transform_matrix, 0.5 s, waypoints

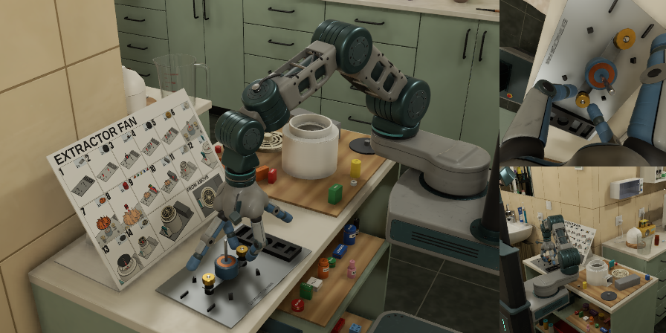R 380 412 50, 0 0 -100, 94 -33 0, 31, tips 0 -26 158, 125 0 137, 0 24 159, -127 0 135. Base. Camera -175 1287 797, 46 -75 -47, -86 -51 -1
matrix: 0.330 0.944 0.002 0.380 0.944 -0.330 -0.002 0.412 -0.001 0.002 -1.000 0.050; gripper: 0.031; thumb: 0.000 -0.026 0.158; index: 0.125 0.000 0.137; middle: 0.000 0.024 0.159; ring: -0.127 0.000 0.135
base: 0.000 0.000 0.000

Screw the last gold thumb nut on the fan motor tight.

matrix: -0.584 0.812 0.002 0.380 0.812 0.584 0.001 0.411 0.000 0.002 -1.000 0.049; gripper: 0.034; thumb: 0.000 -0.026 0.157; middle: 0.000 0.026 0.158; ring: -0.125 0.000 0.137
